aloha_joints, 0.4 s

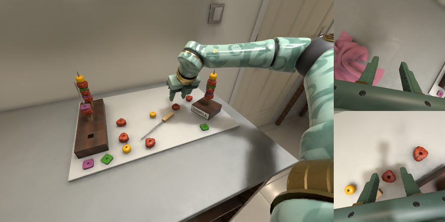R joints 136 67 -125 108 -124 80 36, 566 -396 74, 41 -11 -91, -28 -96 0, 44. L joints 108 50 -58 92 127 -136 -88, 598 325 250, 43 3 -90, 8 -100 1, 44. Torso joints 219. Base. Head -37 39. Camera 189 -52 403, 62 -47 -62, -61 -80 0
[1.893, 0.870, -1.016, 1.612, 2.209, -2.373, -1.533, 0.40, 2.369, 1.175, -2.174, 1.891, -2.166, 1.393, 0.624, 0.40, 0.219, 0.000, 0.000, 0.000, -0.651, 0.673]

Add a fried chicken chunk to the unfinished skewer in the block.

[1.893, 0.870, -1.016, 1.611, 2.209, -2.373, -1.533, 0.40, 2.337, 1.170, -2.175, 1.902, -2.186, 1.367, 0.663, 0.40, 0.219, 0.000, 0.000, 0.000, -0.650, 0.673]
